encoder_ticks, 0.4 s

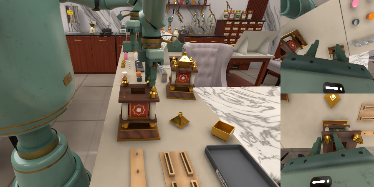R joints 95 -9 -115 77 -103 78 50, 401 90 174, 0 0 -100, 20 -98 0, 40. L joints 71 72 -72 122 119 -111 50, 364 332 250, 0 0 -100, 57 82 0, 54. Torso joints 461. Base. Camera 325 -437 386, 7 89 -44, 100 -7 2
3133,1950,740,2927,873,2937,2615,40,2853,2869,1232,3437,3406,783,2617,54,461,0,0,2048

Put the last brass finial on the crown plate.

3182,1963,764,2956,893,2968,2607,45,2873,2873,1228,3443,3424,772,2625,54,454,0,0,2048
